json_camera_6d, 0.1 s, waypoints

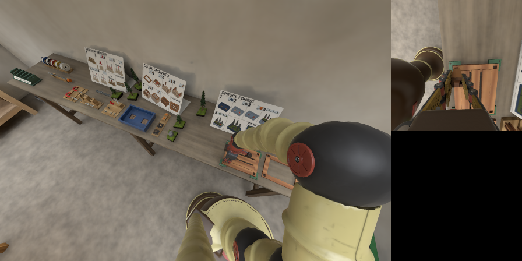R 204 178 837, 0 48 88, 39 -81 45, 25. Base. Camera 928, 0 -48 -88
{"arm": {"position": [0.204, 0.178, 0.837], "rotation": [-0.923, -0.335, 0.189, 0.385, -0.808, 0.445], "gripper": 0.025}, "base": [0.000, 0.000, 0.000]}

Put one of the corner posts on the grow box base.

{"arm": {"position": [0.202, 0.179, 0.840], "rotation": [-0.918, -0.348, 0.189, 0.396, -0.804, 0.443], "gripper": 0.000}, "base": [0.000, 0.000, 0.001]}
